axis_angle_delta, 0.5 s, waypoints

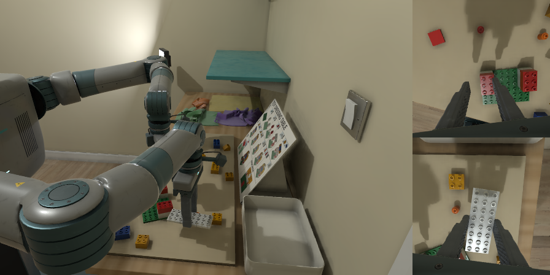R 620 -74 854, 0 0 -100, -23 -97 0, 47. L 515 104 878, 0 0 -100, 36 -93 0, 44. Base. Camera 658 -642 1384, 1 90 -44, 100 0 2

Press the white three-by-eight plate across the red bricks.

right position: -6.2 7.3 2.4; rotation: 0.00 0.01 -1.00 37.5; gripper: 3.7
left position: 7.4 14.0 1.8; rotation: 0.05 -0.06 1.00 24.5; gripper: 5.2
base: 0.0 0.0 0.0
